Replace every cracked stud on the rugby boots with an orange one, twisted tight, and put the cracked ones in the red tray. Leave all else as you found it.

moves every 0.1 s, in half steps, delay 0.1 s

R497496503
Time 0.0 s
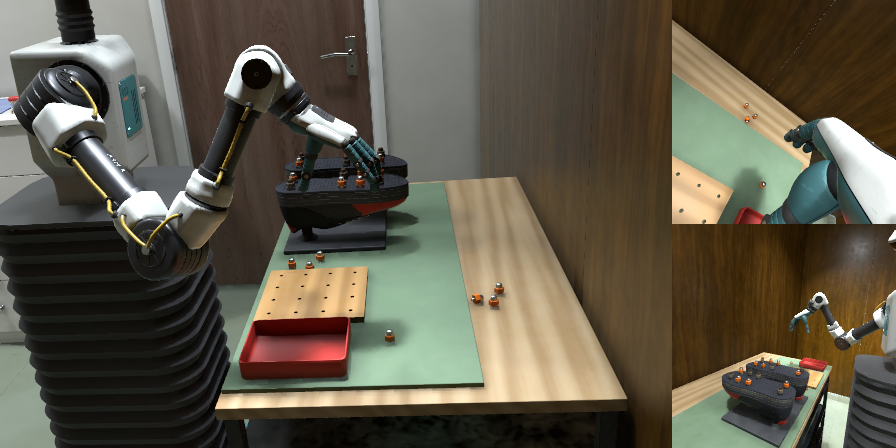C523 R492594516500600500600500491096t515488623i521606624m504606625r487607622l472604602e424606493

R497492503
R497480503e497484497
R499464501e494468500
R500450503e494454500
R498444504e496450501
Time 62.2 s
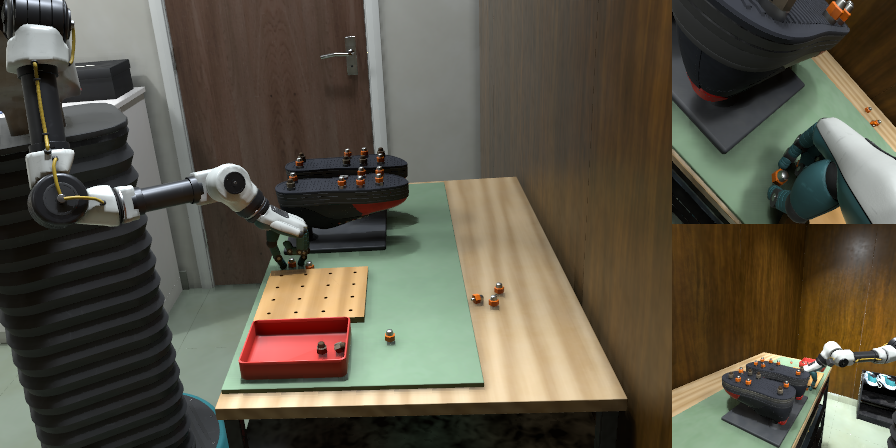C523 R463655573500600500598500518007t515530624i515563626m506543574r490540566l478539560e364599541

Rt501503500i501494500
Rt501502500i501496499
Rt501507498i501492497m500500498r500500498l501501498
Rt501513496i502488495m500500497r500500497
Rt501514495i502488495m500500497l501501497
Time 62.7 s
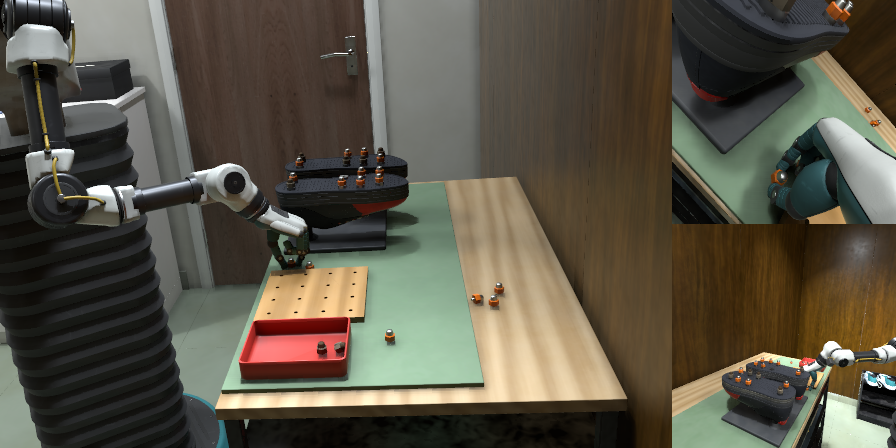C523 R463655573500600500598500518006t515531624i516560625m506543573r490540565l479539559e364599541

R500484503500498500500t501515496i502487496m500500497r500500497
R500458503500494500500m500500497r500500497l501500498
R501428501500478500500t502514496m500500497r500500497l500500498
R503404500500454500500t502513496m500500497r500500497l500500498
R507394505500436500500
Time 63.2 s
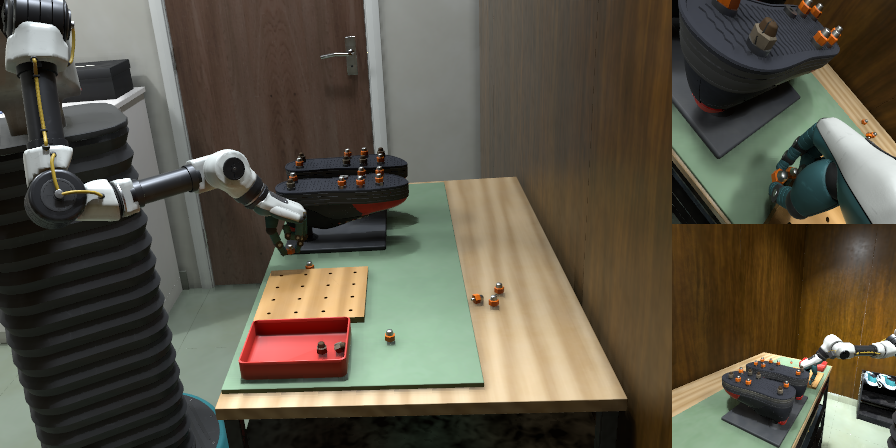C523 R463645573500600500596500529004t515532624i516560625m506543568r490540561l479540555e366596535

R514396509499432501500m500500497r500501497l500501498
R526400514500430503500
R546410521500432503500m500500497r500501498l500501498
R563422524501432501500
R569440532501438501500
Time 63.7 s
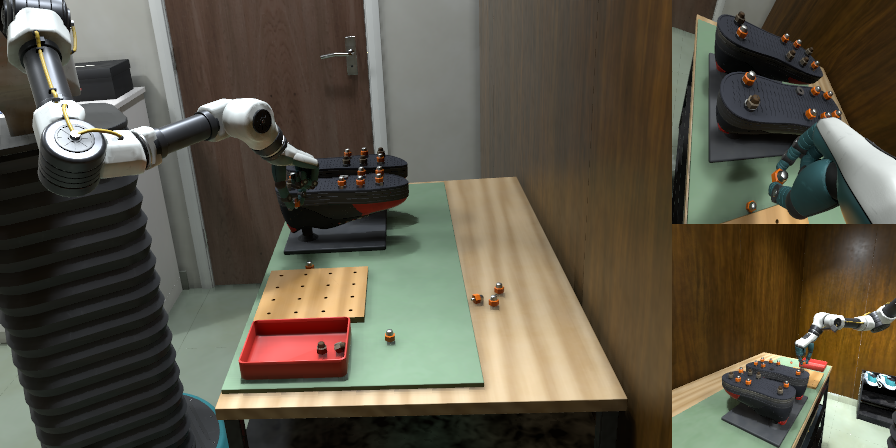C523 R472619576500600499557501582004t515532624i516560625m506544564r490541557l478541552e392571513

R569458537500444500500m500501499r500501499l500501499
R563470543500446500500
R558472555500442500500
R552470575500436500500r500501499
R541468592500430500500
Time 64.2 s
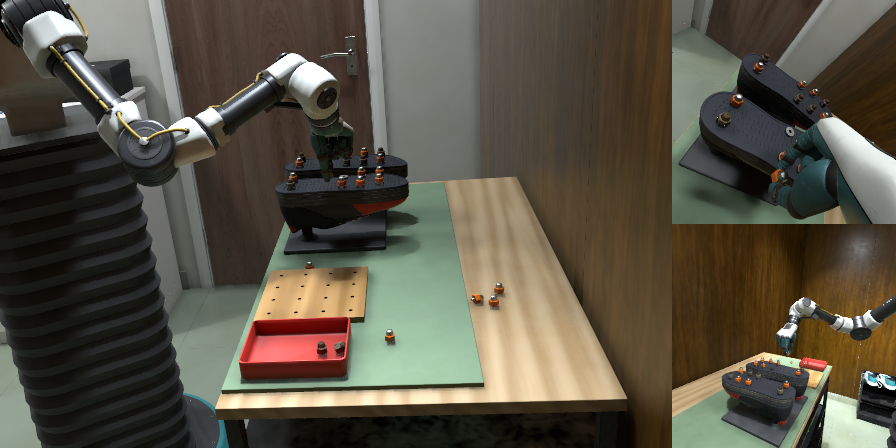C523 R487611586500600500513500599005t515532624i516560625m506545563r490542556l478542551e410580538

R528470605500426500500
R515482597499432499500
R507498573499448499500
R501508543499466499500
R499510517499482499500
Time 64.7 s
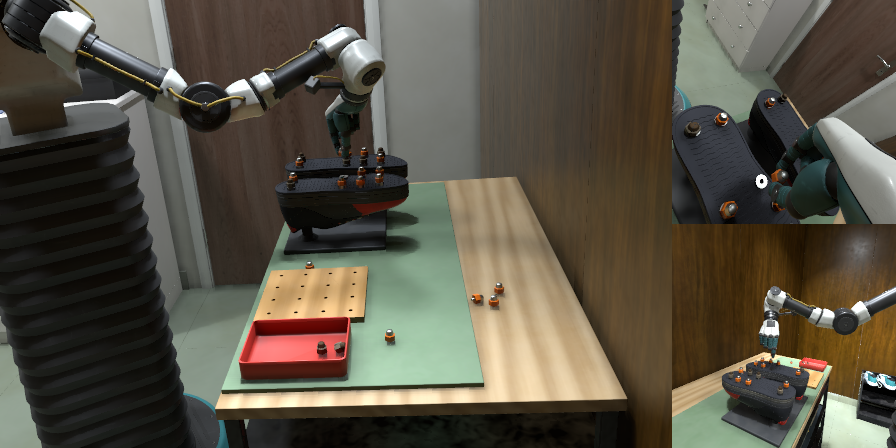C523 R494608609499600500458500591005t515532624i516560625m506545563r490543556l478542551e429570576

hold
R497500500501498499500
hold
hold
hold
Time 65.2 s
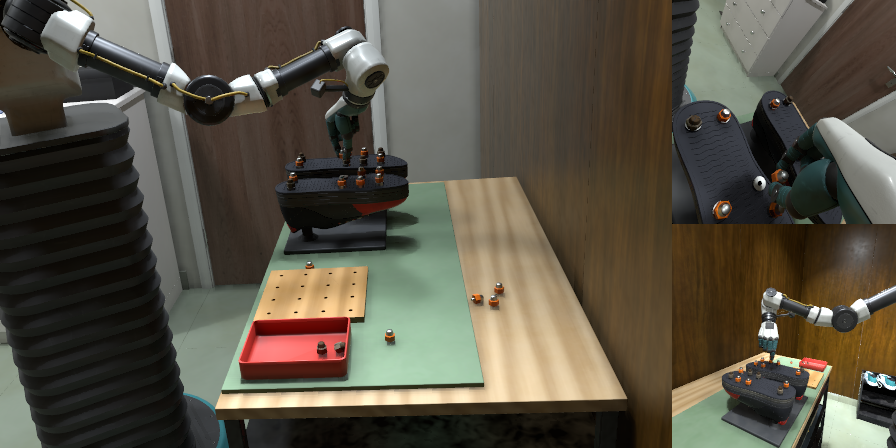C523 R494610610500600500453500588005t515532624i516560625m506545563r490543556l478542551e431568580

hold
hold
R494494500
R493494498
hold
hold
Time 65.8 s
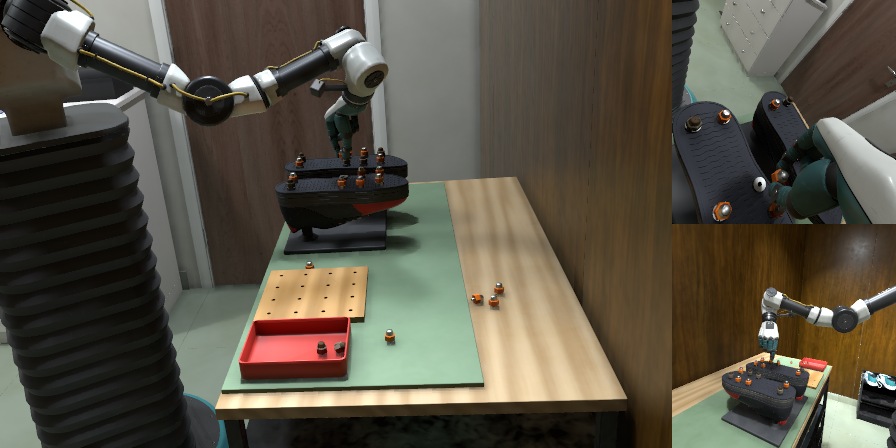C523 R493610610500600500453500588005t515532624i516560625m506545563r490543556l478542551e431568580

hold
R497508503
R497522503500498500500t503513496
R496528501
R496528501499498499500
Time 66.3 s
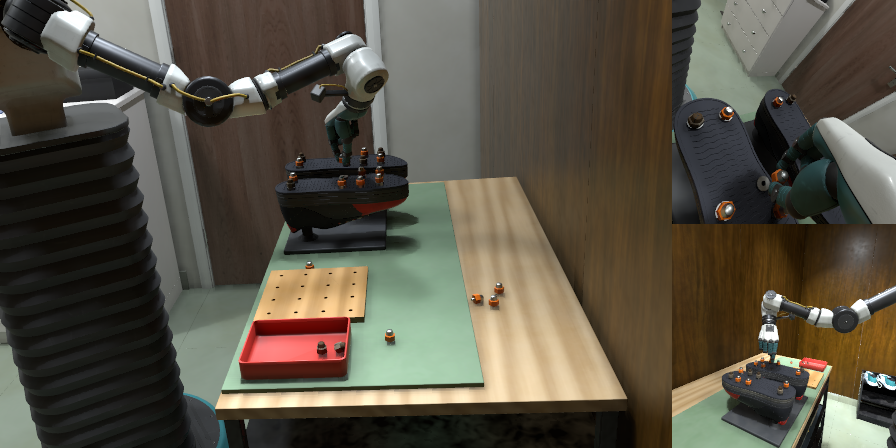C523 R493613610500600500452500588005t516532624i516560625m506545563r490543556l478542551e431568580

R496524501
R496520501
R497514500
R497510500
R497504500
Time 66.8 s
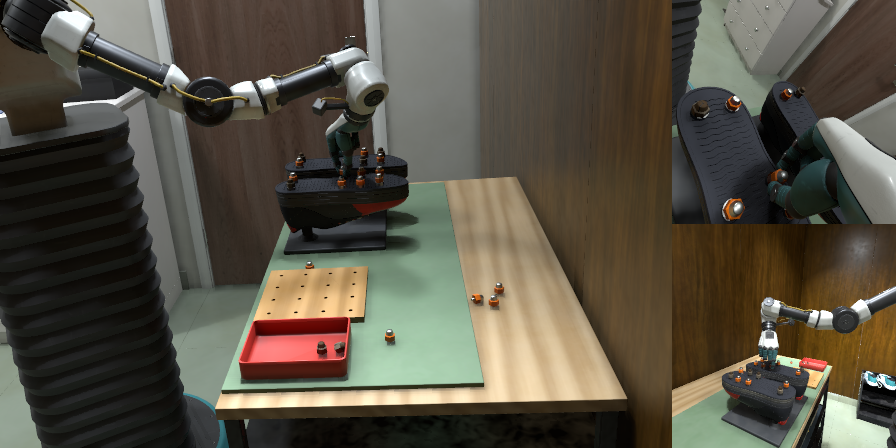C523 R493620610500600499452501587005t517532624i516560625m506545563r490543556l478542551e430569581

R497502503
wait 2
Rt500514496
R497500503500502500500t500517494i502484494
R497498503500518500500t501527489i504475489
R497498503500540500500t501530487i505473487
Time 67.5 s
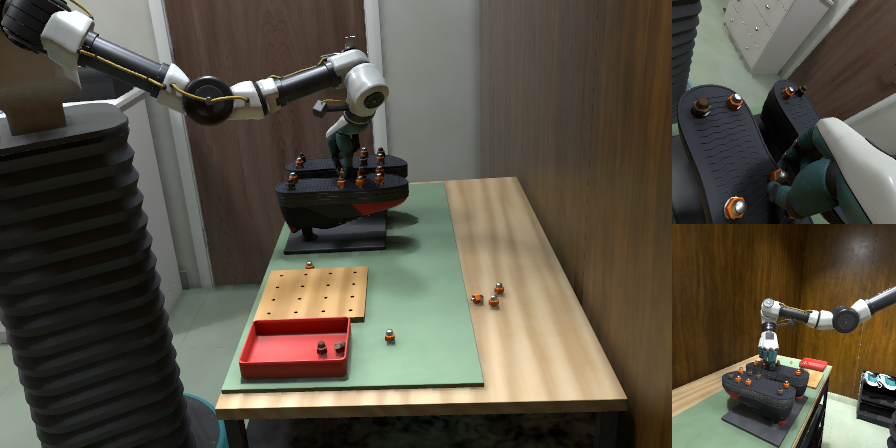C523 R494620610500600500452501588005t517532624i516559625m506545563r490543556l478542551e430568582

R497500500500558500500t501531487i505472487
R497498500501570499500
R499498501501578499500t503530487
R499500501501582499500
R500500503500582500500
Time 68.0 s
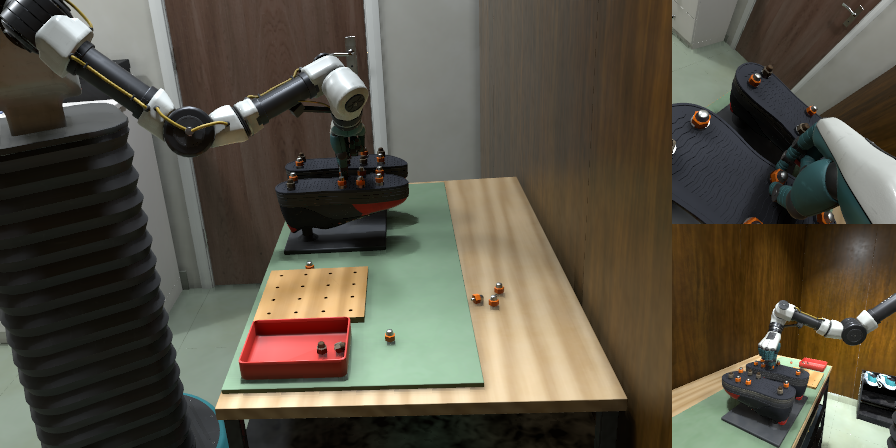C523 R494620610500600499502501600004t514533624i517559625m506545563r490543556l478542551e419582571

R500498503500582500500
R500498503501582499500
R500500500501584499500
R500498500499582499500
R500498500499582499500t506531486
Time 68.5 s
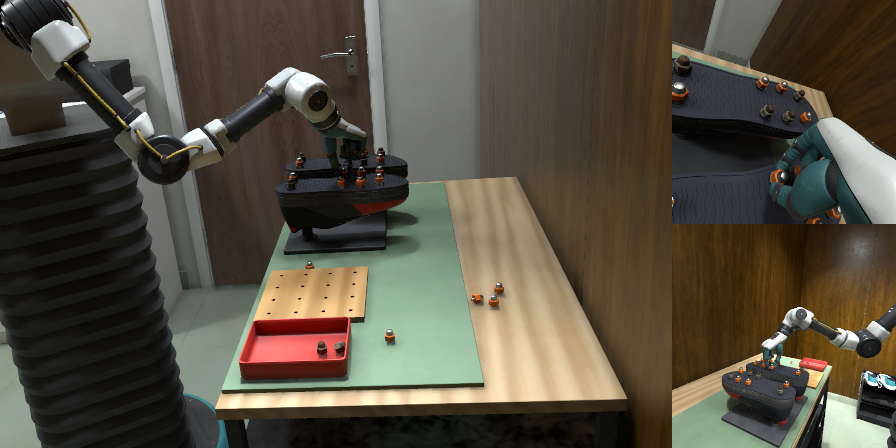C523 R494620610500600500574500568004t514533624i517559625m506545563r490543556l478542551e403595573

R500498500499582499500
R500498500499582499500
R500498500499582499500
R499498499499582499500
R499498499500584500500
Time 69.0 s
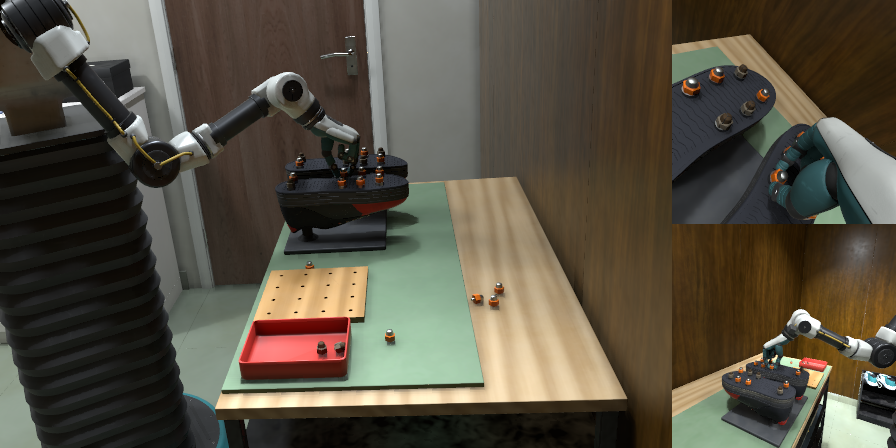C523 R494620610500600500600500501004t515533624i517559625m506545563r490543556l478542551e397597589

R499498499499582501500
R497498500497582500500
R497498500497582500500
R497498500500582500500
R497498500500580500500
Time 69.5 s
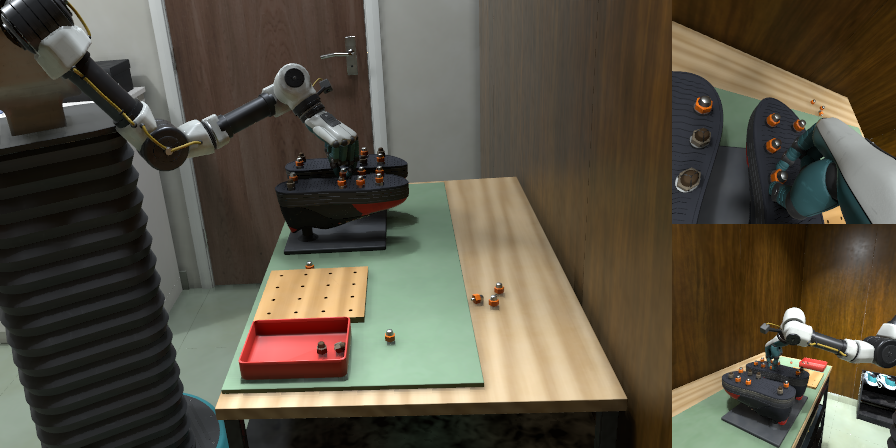C523 R494620610500600500579500438004t515533624i516559625m506545563r490543556l478542551e400592600

R497498500500578500500
R497498500499574501500
R497498500500568500500
R496498498500564500500t509530487
R494498497500556500500
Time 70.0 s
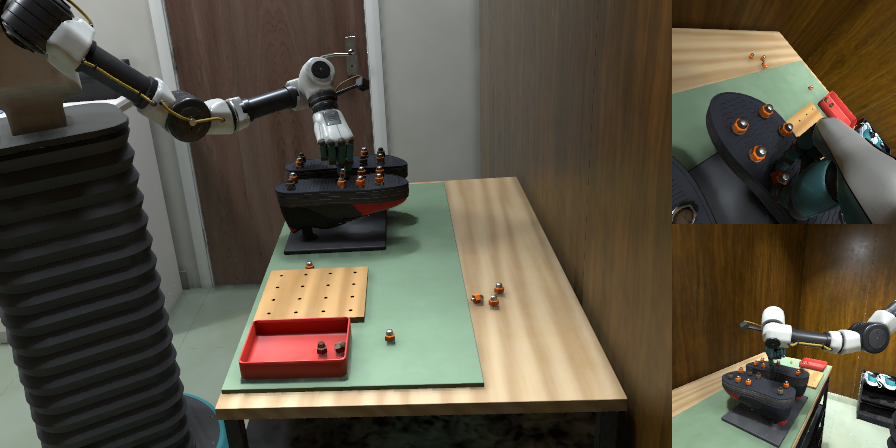C523 R494621610501600500517500401003t510533623i517559625m506545563r490543556l478542551e415576608

R493498498500550500500t513530487
R493498498501544501500
R494498500501536501500t515531486
R494498500501526501500
R494498500500518500500
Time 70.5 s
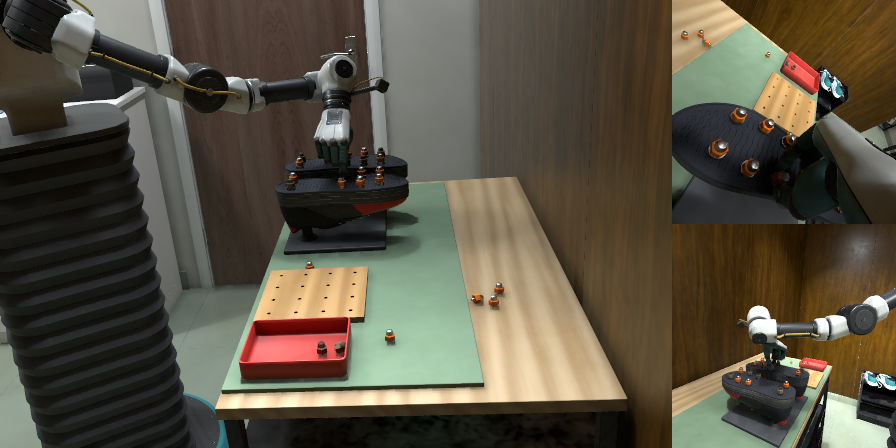C523 R494621609500600499479499402003t509533623i517558625m506545563r490543556l478542551e423566610

Rt517531486i504474487
hold
hold
R494496503t510517495i502487495
R494494503503498500500t500501500i501500500
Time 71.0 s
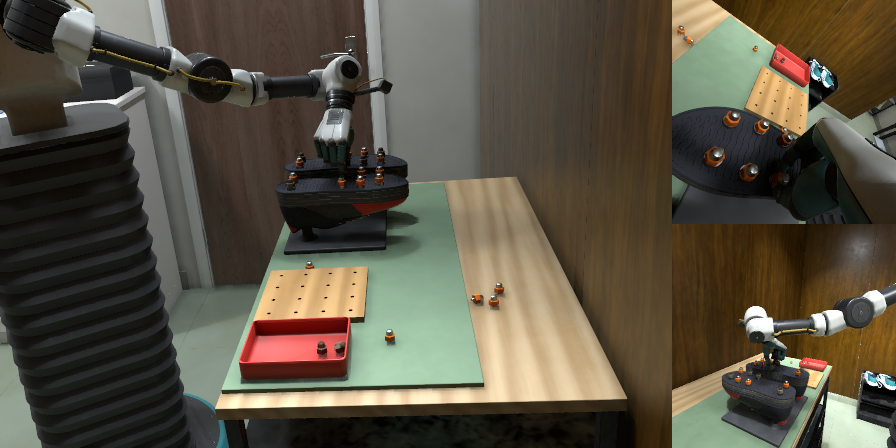C523 R494621609500600499472499404004t508532624i516557625m506545563r490543556l478542551e425562611

R497484503503486500500t500498500i501502500
R497470503500472500500t500496500i500504500
R493456507500454500500t502495500i499506500m500500502r500499502l500499501
R487450512500442500500t504496500m500500506r500497503l501498505
R475458523500444500500t505499500i499504500r500498506l500499503
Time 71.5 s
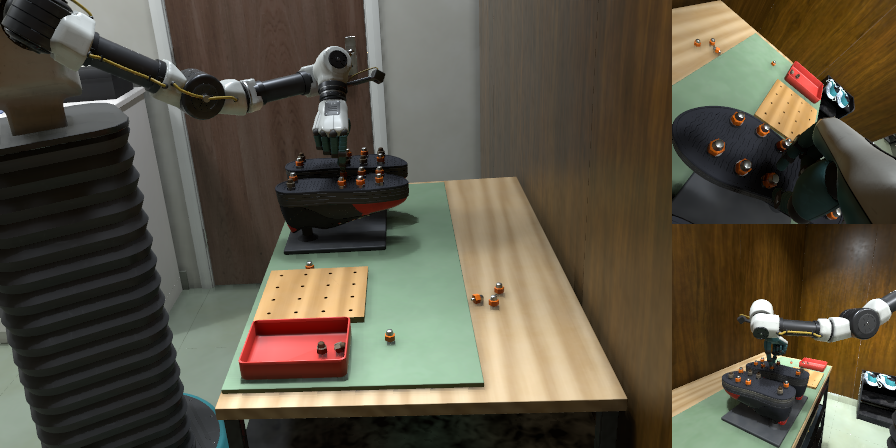C523 R493613610500600500502500400013t510527624i516565625m506544565r490541558l478541553e417573610

R463472534500458500500i499501500m500500503r500499504l501498504
R466486534500474500500t503501501m500500502r500500503l501498503
R479492522i499500500m500500502r500500502l501499504
R492496510499496499500r500500502l500500502
R496498504m500500502r500500502l500500502
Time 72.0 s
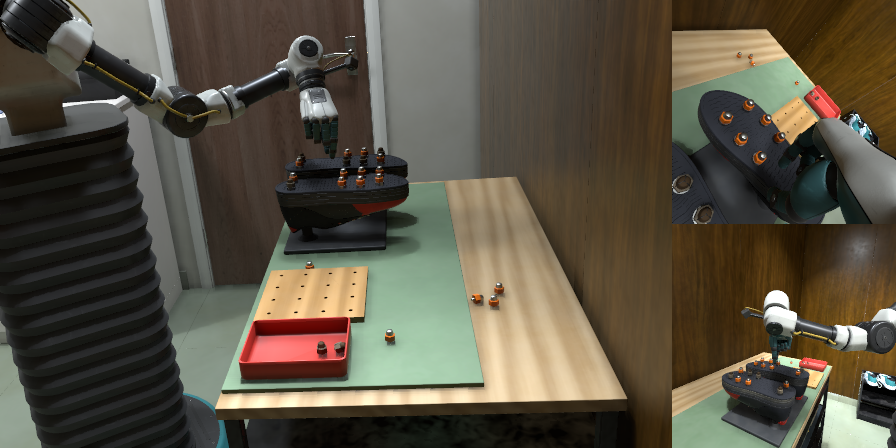C523 R487609616500600500523500403013t515527625i515566625m507544570r490540563l479539558e408579612

R496498501500500500500m500500502r500500502
Rm500500502r500500502
Rm500500502
B498499501
Rm500500502 B490496503
B478492505
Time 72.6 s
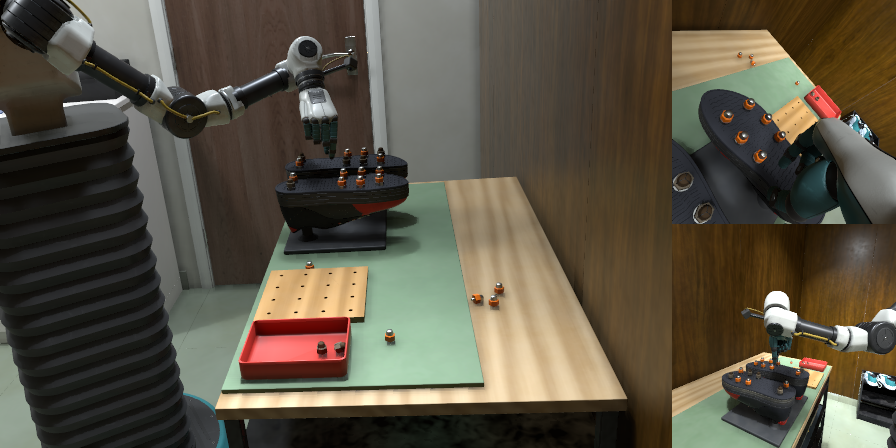C523 R487610617500600499523500403013t515527625i515566625m507544573r490540566l479539560e407579611

B466488508
B457484510
B454483511
B457484510
B465487509
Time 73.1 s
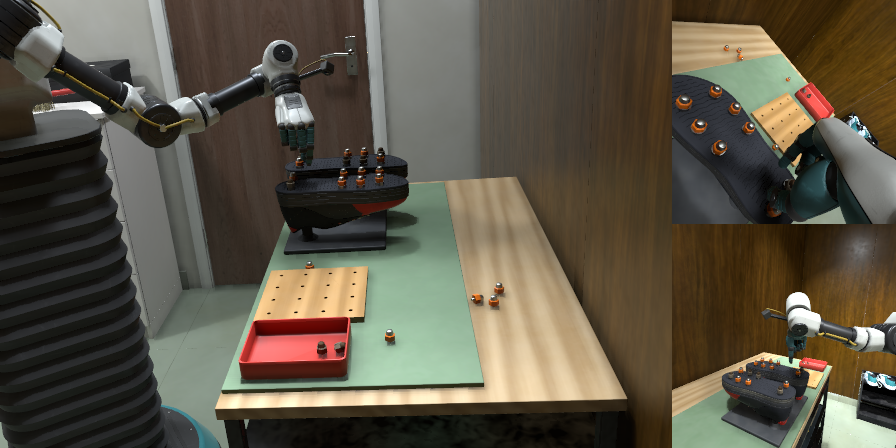C523 R470609604500600500526500403013t515527625i515566625m507544574r490540566l479539560e391580596

B477491506
B490497502
hold
hold
hold
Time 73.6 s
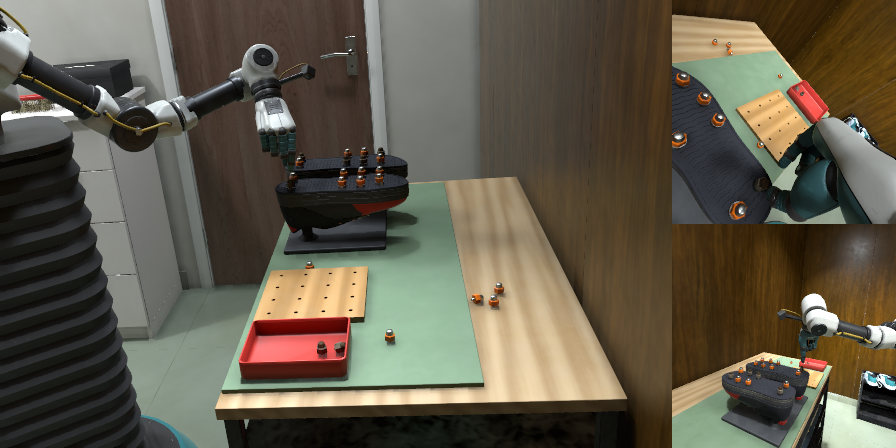C523 R465610601500600500528500404013t515527625i515566625m507544574r490540566l479539560e387579593

hold
hold
hold
hold
hold
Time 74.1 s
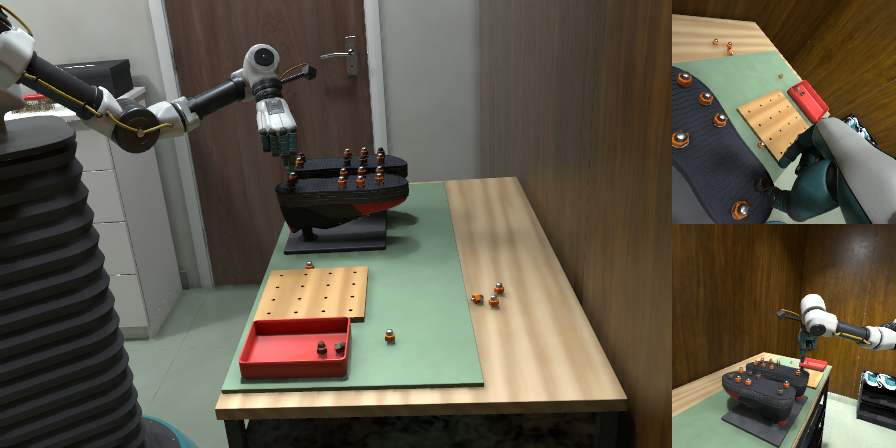C523 R465610600500600500527500404013t515527625i515566625m507544574r490540566l479539560e387580592

R499498501
hold
R496496498
hold
hold
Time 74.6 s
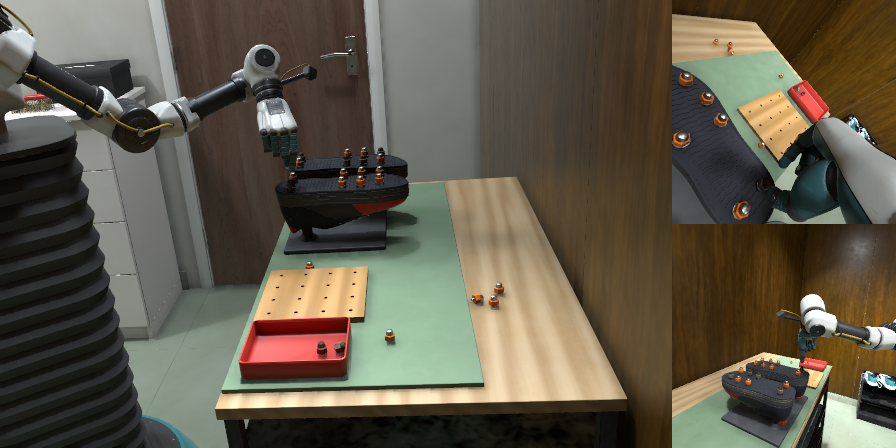C523 R465610600500600500527500404013t515527625i515566625m507544574r490540566l479539560e387580592

hold
R496502501500516500500
R496508501500532500500
R494520500500532500500
R494528500500526500500
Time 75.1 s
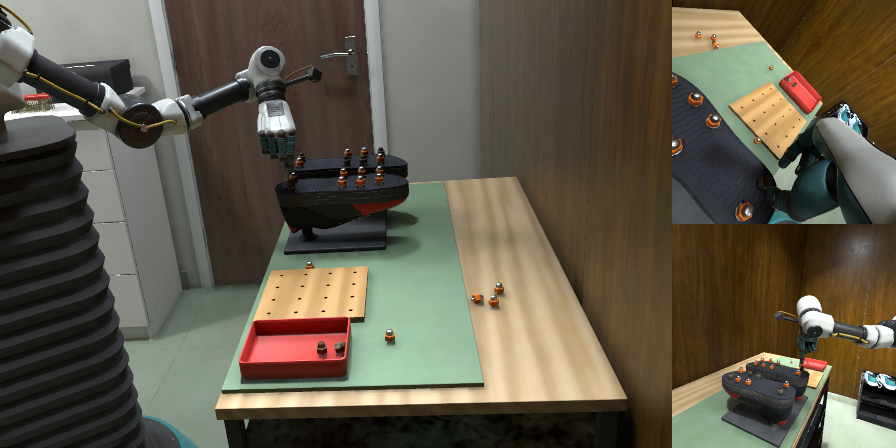C523 R465611600500600500514500401013t515527625i515566625m507544574r490540566l479539560e389578593

R493532498500526500500
R496526498500528500500
R497520500500528500500
R497514500501524499500
R496508501501514499500
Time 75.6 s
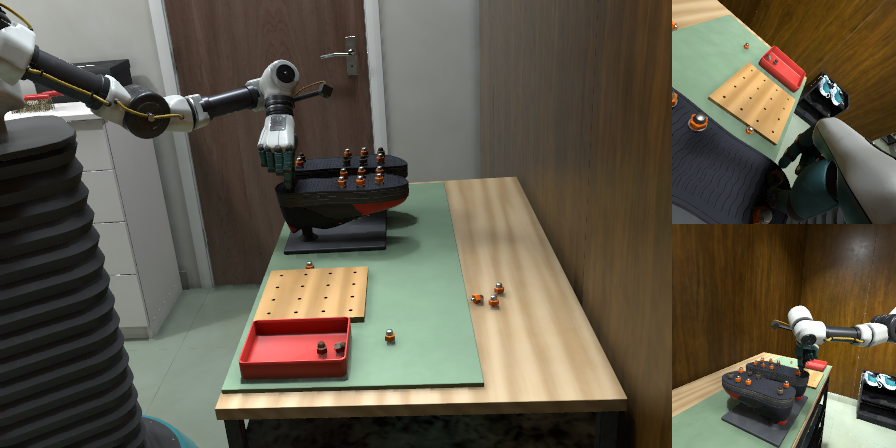C523 R464620600500600500487500401013t515527625i515566625m507544574r490540566l479539560e394572593

R496502501500508500500
hold
R499496501
hold
hold
